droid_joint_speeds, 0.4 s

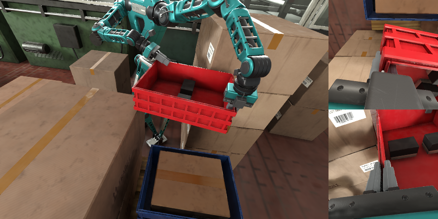R joints 63 -19 -90 89 -88 38 -31, 130 332 1012, -52 74 -43, 82 57 0, 8. L joints 7 113 -66 59 144 -68 -26, 137 740 964, -11 -7 -99, 57 -82 0, 8. Torso joints 228. Camera 629 905 1349, -50 -56 -66, -79 61 7

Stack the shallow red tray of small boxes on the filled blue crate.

[-0.36, -0.03, -0.30, -0.28, -0.04, -0.21, -0.42, 1.00, 0.14, -0.36, -0.29, -0.19, 0.03, 0.29, -0.12, 1.00, 0.004]
